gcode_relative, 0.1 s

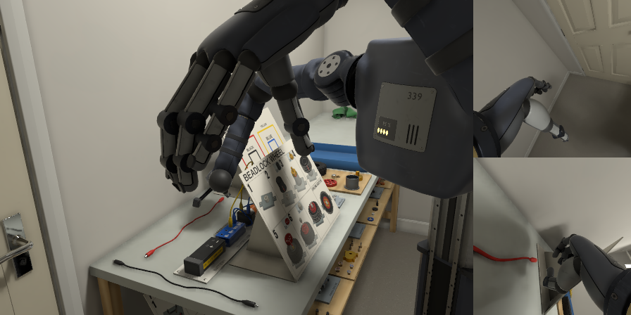R 185 -703 53, -58 -39 -72, 16 -92 37, 12, tips 17 28 107, 17 66 107, 7 43 74, -10 41 66, -21 39 60. L 575 236 502, 0 0 -100, -100 0 0, 96, tips 15 12 123, 21 -106 124, 4 -106 125, -13 -107 122, -28 -104 102. Camera 718 513 600, -42 -86 -31, -89 45 -4

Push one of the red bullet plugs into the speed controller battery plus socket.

T1 G91 G1 X-2.2 Y-3.8 Z-3.0 A2.8 B2.6 C1.9 S12.2
